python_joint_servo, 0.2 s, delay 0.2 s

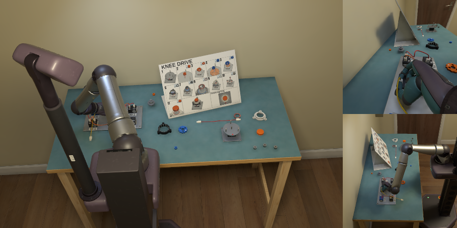R joints -19 73 27 78 89 -77 21, 614 183 43, 66 -6 -75, -9 -100 0, 0, tips 17 35 106, 19 54 108, 7 45 63, -10 42 56, -22 42 51. Torso joints 794. Base. Camera -791 -227 1429, 69 4 -72, -1 -100 -7
arm.servo_j([-0.334, 1.277, 0.470, 1.365, 1.562, -1.336, 0.365])
arm.gripper.move(0.000)
arm.move_thumb(0.017, 0.035, 0.106)
arm.move_index(0.019, 0.054, 0.108)
arm.move_middle(0.007, 0.045, 0.063)
arm.move_ring(-0.010, 0.042, 0.056)
arm.move_little(-0.022, 0.042, 0.051)
torso.move(0.794)
base.move(0.000, 0.000, 0.000)

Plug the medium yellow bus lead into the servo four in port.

arm.servo_j([-0.337, 1.286, 0.468, 1.359, 1.561, -1.335, 0.367])
arm.move_thumb(0.019, 0.047, 0.100)
arm.move_index(0.021, 0.043, 0.102)
arm.move_ring(-0.011, 0.043, 0.056)
arm.move_little(-0.021, 0.041, 0.051)
